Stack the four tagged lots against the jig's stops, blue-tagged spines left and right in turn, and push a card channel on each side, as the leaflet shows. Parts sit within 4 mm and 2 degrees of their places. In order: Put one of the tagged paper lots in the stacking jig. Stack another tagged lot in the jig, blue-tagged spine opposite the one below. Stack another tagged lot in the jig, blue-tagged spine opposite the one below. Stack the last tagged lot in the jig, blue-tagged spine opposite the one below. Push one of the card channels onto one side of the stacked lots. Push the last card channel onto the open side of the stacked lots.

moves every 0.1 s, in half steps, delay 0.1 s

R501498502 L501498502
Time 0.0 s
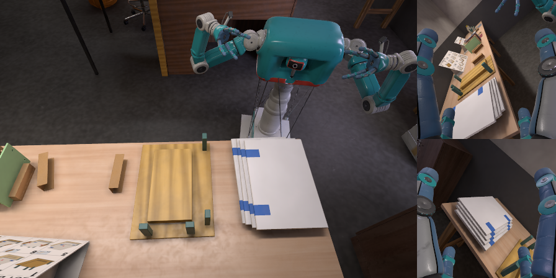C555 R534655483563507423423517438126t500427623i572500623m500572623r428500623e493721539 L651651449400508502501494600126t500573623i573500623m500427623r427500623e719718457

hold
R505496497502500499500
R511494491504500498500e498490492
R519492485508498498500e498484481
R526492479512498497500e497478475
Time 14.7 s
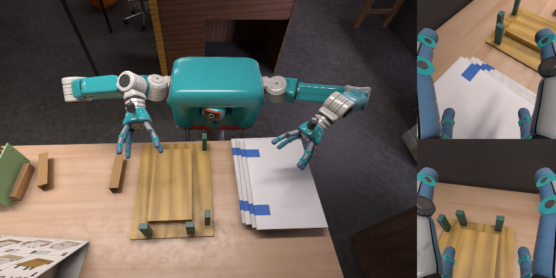C555 R453652344519541411425565513126t500427623i572500623m500572623r428500623e381658417 L572664351435556448425442531126t500573623i573500623m500427623r427500623e652669420

R500498500500502500500 B498530512
hold
hold
hold
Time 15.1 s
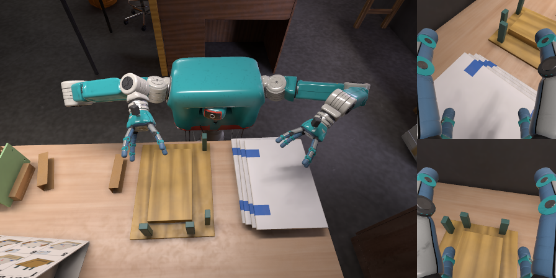C555 R456652342520541411425565512126t500427623i572500623m500572623r428500623e382658412 L574664352437556446424442529126t500573623i573500623m500427623r427500623e654669425

hold
hold
hold
hold
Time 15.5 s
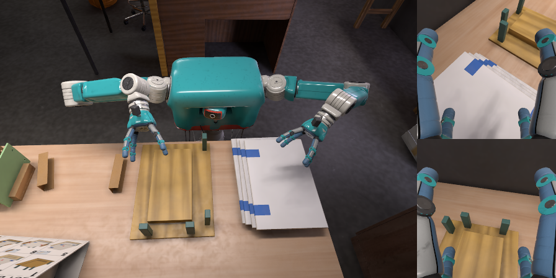C555 R456652342521541411425565512126t500427623i572500623m500572623r428500623e382658411 L575664352437556446424442529126t500573623i573500623m500427623r427500623e654669426

hold
hold
hold
L521512497500508500500t500496500i496500500m500504500r504500500 B500500500
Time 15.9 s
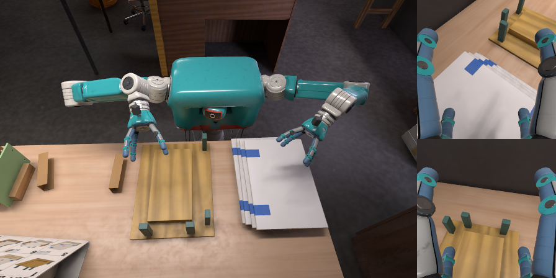C555 R456652342521541411425565512126t500427623i572500623m500572623r428500623e382658411 L575664353437556446424442529126t500573623i573500623m500427623r427500623e654669426

L542526492500516500500t500495502i492500503m500508503r508500503
L566542485500524500500t500482504i473500505m500527505r527500505
L578552482500530500500t500495499i495500499m500505499r505500499
L585556479500534500500t500493498i494500497m500505497r505500497
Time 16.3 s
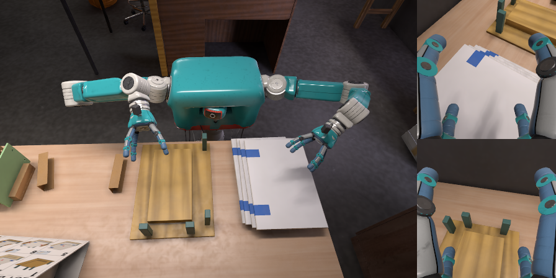C555 R457652342521541411425565512126t500427623i572500623m500572623r428500623e382658411 L585672351430556455428442538108t500562626i559500627m500441627r441500627e656673429

R499496503 L587558478500536500500t500498497i500500496m500499496r500500496
L588560477499536498500t500494499i494500498m500506498r506500498
L587560478499534498500t500492500i489500500m500511500r511500500
L586560476501534497500t500491500i488500500m500512500r512500500
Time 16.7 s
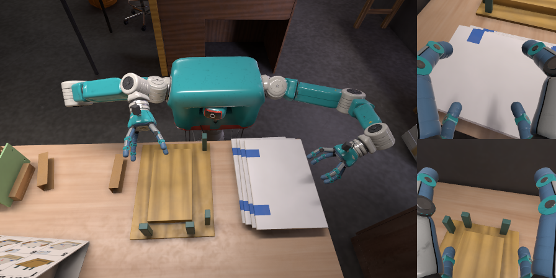C555 R456652342521541411425565512126t500427623i572500623m500572623r428500623e382658411 L604685346421556475441442556099t500557623i555500623m500445623r445500623e656682427

L584562477501534497500t500491500i488500500m500512500r512500500
L570568481501530497500t500493500i488500500m500512500r512500500
L552572485499524498500t500494500i488500500m500512500r512500500
L523566492499514498500t500494500i488500500m500512500r512500500
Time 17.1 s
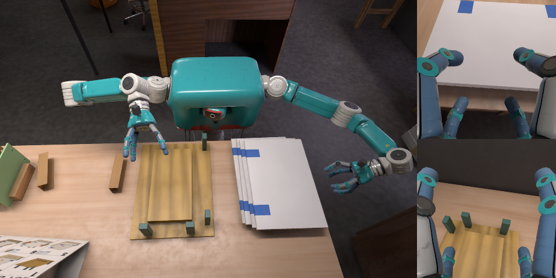C555 R456652342521541411425565512126t500427623i572500623m500572623r428500623e382658411 L621700342418557494455442568075t500547623i541500623m500458623r459500623e651689414

L499554498t500493500i489500500m500512500r512500500
L495530503t500488500i495500500m500505500r505500500
Lt500488500i495500500m500505500r505500500
L498496501t500490499i497500499m500503499r503500499
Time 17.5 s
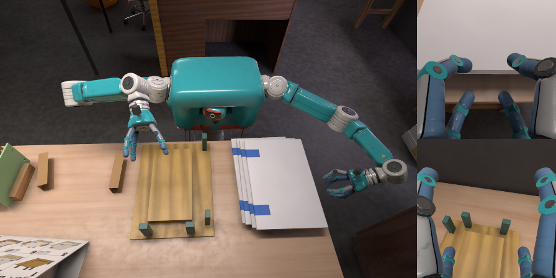C555 R456652342521541411425565512126t500427623i572500623m500572623r428500623e382658411 L622710341418557498458442570054t500537623i530500623m500469623r470500623e649694412

Lt500491497i482500494m500518494r518500494
Lt500497500i499500500m500502500r501500500
Lt500493498i491500497m500509497r509500497
L499506503t500500502i507500503m500493503r493500503
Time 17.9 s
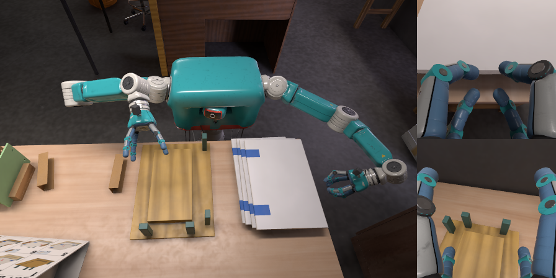C555 R456652342521541411425565512126t500427623i572500623m500572623r428500623e382658411 L621710341418557497457442569036t500528622i522500621m500478621r478500621e649694412

L495522503500502500500
L489536505
L483542506t500501500
L478532504
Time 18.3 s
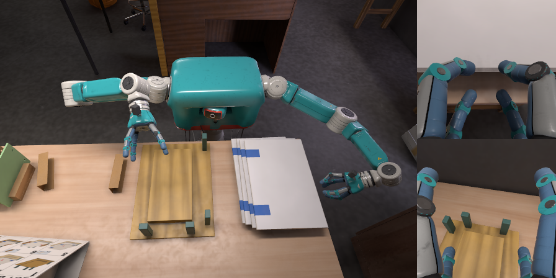C555 R456652342521541411425565512126t500427623i572500623m500572623r428500623e382658411 L620716341418558498458442570041t500528624i527500623m500473623r473500623e649697412

L470516503i501500500m500499500r499500500e504506509
L465502501
R501496502 L466496502
L473492504
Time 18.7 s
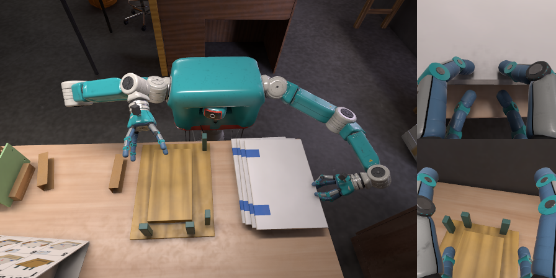C555 R456652342521541411425565512126t500427623i572500623m500572623r428500623e382658411 L613720341418558498458442570042t500528623i528500624m500472624r472500624e650699414

L487482501
L498474501
L503474501
L501478502r501500499
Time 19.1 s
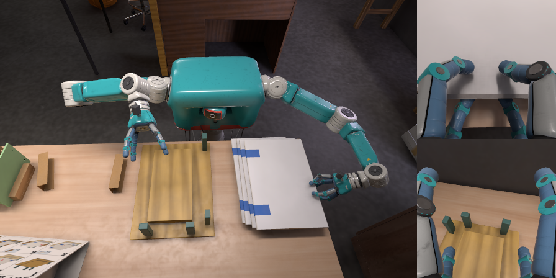C555 R456652342521541411425565512126t500427623i572500623m500572623r428500623e382658411 L611717341418558498458442570043t500528623i528500624m500471624r471500624e650698414

L501484502m500501499
Lr502500499
hold
Lt500495500i494500499r501500499
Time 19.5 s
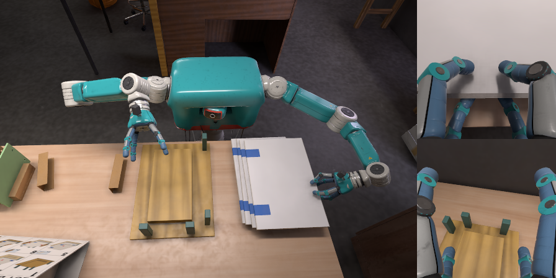C555 R456652342521541411425565512126t500427623i572500623m500572623r428500623e382658411 L611716341418557498458442570043t500528623i528500624m500471623r471500624e650697414

Li494500500m500501500r501500500
hold
Lt500495500i495500500
Lt500496500i494500499
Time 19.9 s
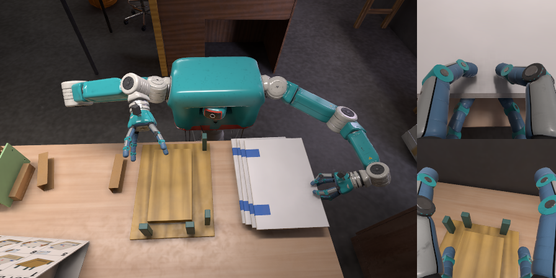C555 R456652342521541411425565512126t500427623i572500623m500572623r428500623e382658411 L611716341418557498458442570039t500523623i523500623m500471624r470500624e650697414

Lt500496500i494500499
Lt500495500i495500500
Li496500500
Lt500495500i496500500
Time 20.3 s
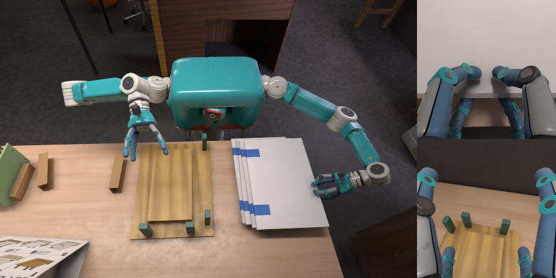C555 R456652342521541411425565512126t500427623i572500623m500572623r428500623e382658411 L611716341418557498458442570034t500518623i517500623m500471624r470500624e650697414

Lt500495500i495500500
Li495500500
Lt500495500i495500500
Lt500495500i495500500
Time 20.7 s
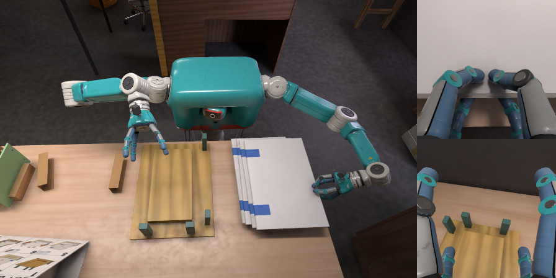C555 R456652342521541411425565512126t500427623i572500623m500572623r428500623e382658411 L611716341418557498458442570028t500512623i512500623m500471624r470500624e650697414

Lt500495500i495500500
Lt500495500i495500500
Lt500495500i500500499
Lt500498500i497500499m500504499r504500499
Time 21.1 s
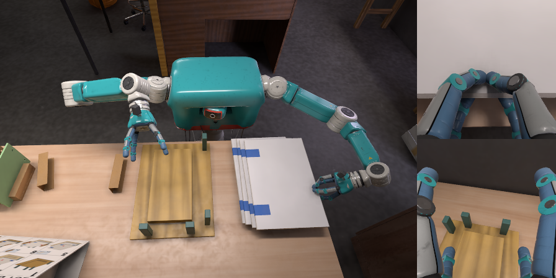C555 R456652342521541411425565512126t500427623i572500623m500572623r428500623e382658411 L611715341418557498458442570024t500507624i509500624m500470624r470500624e650697414

Lt500488492i480500487m500522491r523500491
Lt500477481i466500471m500538478r538500478
Lt500471472i459500456m500546466r546500466
Lt500474476i461500460m500542470r543500470
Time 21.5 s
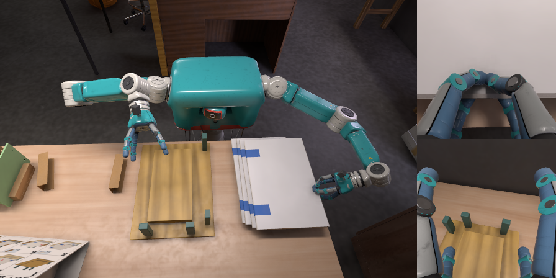C555 R456652342521541411425565512126t500427623i572500623m500572623r428500623e382658411 L611715341418557498458442570019t500505622i508500623m500473623r472500624e650697414

Lt500474477i461500459m500542470r543500469
Lt500474477i460500457m500543467r544500467
Lt500476480i462500461m500541470r542500470
Lt500481486i467500471m500535479r535500479
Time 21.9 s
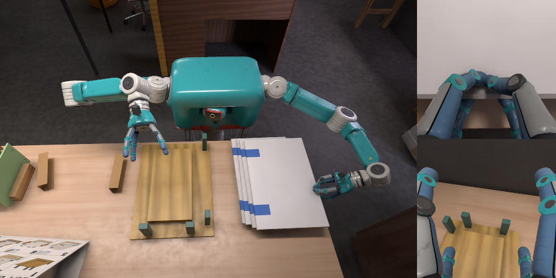C555 R456652342521541411425565512126t500427623i572500623m500572623r428500623e382658411 L611715341417556498459441570017t500504621i508500623m500473623r473500623e650698414

Lt500482487i468500473m500534480r534500480
Li467500472
L501498502
hold
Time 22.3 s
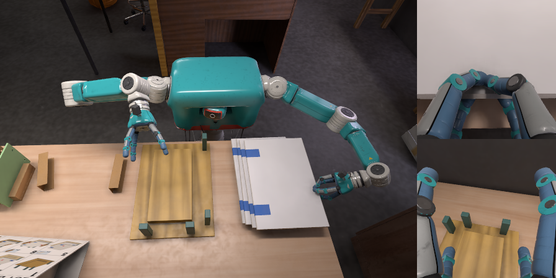C555 R456652342521541411425565512126t500427623i572500623m500572623r428500623e382658411 L611715341417556498459441570018t500504621i508500623m500473623r473500624e650698414

hold
Lt500483488m501534480
hold
L501492502501500497500
